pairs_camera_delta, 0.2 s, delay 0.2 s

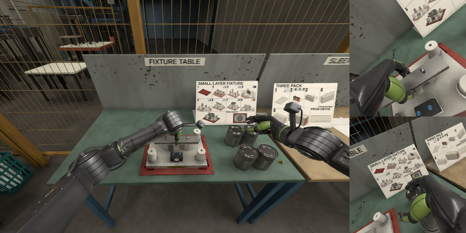R 304 36 534, -61 13 78, 67 -45 59, 63, tips 15 8 124, 24 86 125, 7 86 125, -10 40 66, -21 39 60. L 8 117 641, -1 82 58, 0 58 -82, 36, tips 16 -22 124, 24 -73 126, 6 -73 126, -10 -42 56, -22 -42 51. Base. Camera 583, 0 -80 -60

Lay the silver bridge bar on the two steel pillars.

R: position x=+0 y=+0 z=+0 rotation rx=+0.1 ry=+0.0 rz=-0.1 grip=+1 thumb thumb_x=+0 thumb_y=+0 thumb_z=+0 index index_x=+0 index_y=+0 index_z=+0 middle middle_x=+0 middle_y=+0 middle_z=+0 ring ring_x=+0 ring_y=+0 ring_z=+0 little little_x=+0 little_y=+0 little_z=+0 | L: position x=+0 y=+1 z=-1 rotation rx=-0.3 ry=+0.0 rz=+0.0 grip=+25 thumb thumb_x=+0 thumb_y=+12 thumb_z=+0 index index_x=+0 index_y=-12 index_z=+0 middle middle_x=+0 middle_y=-12 middle_z=+0 ring ring_x=+1 ring_y=+2 ring_z=+5 little little_x=+0 little_y=+1 little_z=+4 | base forward=+0 left=+0 turn_left=+0.0
